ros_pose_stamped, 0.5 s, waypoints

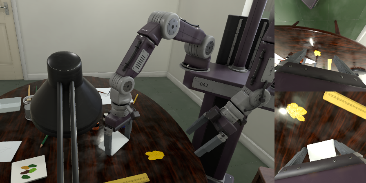R 476 -345 16, 0 0 -100, 99 -11 0, 110. L 381 -78 86, 31 -54 -79, 87 50 0, 110. Camera 1010 -33 543, -82 -39 -43, -46 88 9
right_pose: {position: {x: 0.4758, y: -0.3450, z: 0.0155}, orientation: {x: -0.744, y: -0.668, z: 0.001, w: 0.002}}
right_gripper: {position: 0.1095}
left_pose: {position: {x: 0.3811, y: -0.0785, z: 0.0855}, orientation: {x: 0.472, y: 0.819, z: -0.165, w: 0.282}}
left_gripper: {position: 0.1097}

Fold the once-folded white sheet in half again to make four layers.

right_pose: {position: {x: 0.4761, y: -0.3443, z: 0.0118}, orientation: {x: -0.744, y: -0.668, z: 0.000, w: 0.001}}
left_pose: {position: {x: 0.3807, y: -0.0779, z: 0.0857}, orientation: {x: 0.472, y: 0.819, z: -0.165, w: 0.282}}
